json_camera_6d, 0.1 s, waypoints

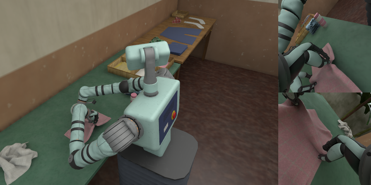R -410 196 1397, -2 80 60, -48 52 -71, 8, tips 12 26 105, 18 48 106, 3 46 106. L -288 194 1310, -2 80 60, -47 53 -71, 0, tips 13 -34 104, 18 -44 105, 3 -38 105. Base. Camera 1016, 2 -80 -60
{"right": {"position": [-0.410, 0.196, 1.397], "rotation": [0.880, 0.299, -0.370, -0.475, 0.516, -0.713], "gripper": 0.008, "thumb": [0.012, 0.026, 0.105], "index": [0.018, 0.048, 0.106], "middle": [0.003, 0.046, 0.106]}, "left": {"position": [-0.288, 0.194, 1.310], "rotation": [0.883, 0.296, -0.365, -0.470, 0.528, -0.707], "gripper": 0.000, "thumb": [0.013, -0.034, 0.104], "index": [0.018, -0.044, 0.105], "middle": [0.003, -0.038, 0.105]}, "base": [0.000, 0.000, 0.000]}

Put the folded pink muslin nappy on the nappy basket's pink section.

{"right": {"position": [-0.409, 0.198, 1.400], "rotation": [0.880, 0.299, -0.370, -0.475, 0.520, -0.710], "gripper": 0.000, "thumb": [0.012, 0.031, 0.105], "index": [0.018, 0.041, 0.105], "middle": [0.003, 0.042, 0.106]}, "left": {"position": [-0.288, 0.194, 1.311], "rotation": [0.888, 0.285, -0.359, -0.459, 0.526, -0.716], "gripper": 0.000, "thumb": [0.017, -0.061, 0.089], "index": [0.016, -0.028, 0.096], "middle": [0.005, -0.028, 0.099]}, "base": [0.000, 0.000, 0.000]}
